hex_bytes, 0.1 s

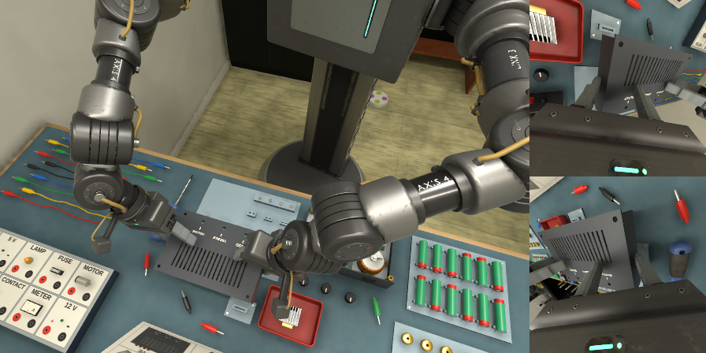R -193 616 229, 44 89 -14, -84 46 27, 59. L -33 613 175, -45 88 15, -83 -48 29, 58. Base. Camera 719, -1 85 53, 100 2 0

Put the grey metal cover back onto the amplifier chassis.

7F77CA7C48008008008007FC81B7B180080080080A800800800
